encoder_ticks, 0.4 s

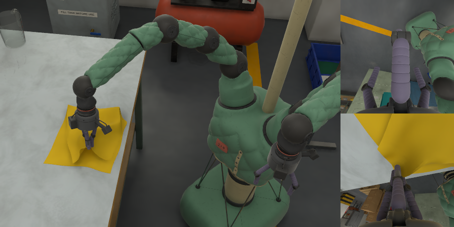R joints 7 38 9 64 -10 59 39, 680 -265 895, 16 17 -97, -66 -71 -23, 5. L joints 3 -7 1 113 -21 73 4, 369 302 1046, 0 0 -100, 0 -100 0, 102. Torso joints 96. Camera 1048 569 2027, -46 -50 -73, -77 64 4
2127,2478,2147,2776,1932,2723,2487,5,2079,1967,2061,3337,1810,2876,2090,102,96

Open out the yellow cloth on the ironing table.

2128,2476,2146,2777,1936,2724,2483,6,2079,1967,2061,3337,1810,2875,2090,102,96
